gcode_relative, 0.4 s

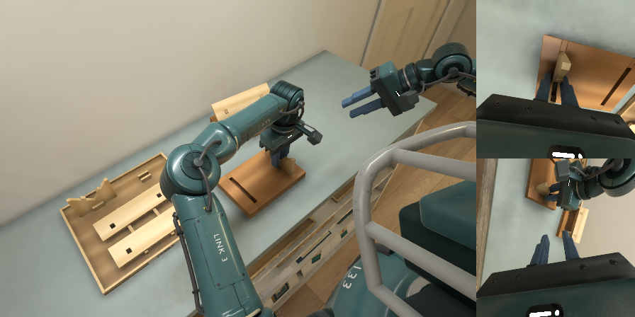R 471 -178 190, 43 61 -67, 39 55 74, 26. L 498 -13 40, 0 1 -100, -34 94 1, 20. Base. Camera 20 260 672, 63 -20 -75, -35 -94 -3

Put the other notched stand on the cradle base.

T2 G91 G1 X0.0 Y0.0 Z3.9 A0.0 B0.0 C0.0 S27.1
